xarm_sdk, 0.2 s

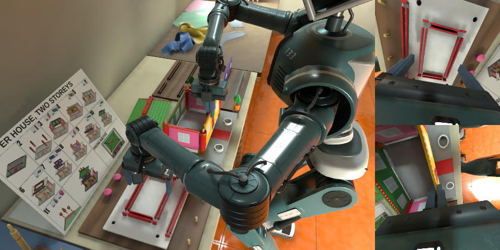R 331 59 120, -8 0 -100, -100 1 8, 3. L 430 371 72, 0 0 -100, 100 -1 0, 110. Base. Camera 170 835 749, 23 -72 -65, -95 -30 0
right.set_servo_cartesian([330.6, 59.2, 119.5, 175.4, 0.2, -90.4])
right.set_gripper_position(21)
left.set_servo_cartesian([429.6, 370.8, 72.1, 179.9, 0.1, 89.5])
left.set_gripper_position(846)
base.move(0.0, 0.0, 0.0)

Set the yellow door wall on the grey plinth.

right.set_servo_cartesian([338.6, 58.5, 114.5, 173.3, 0.0, -90.4])
right.set_gripper_position(0)
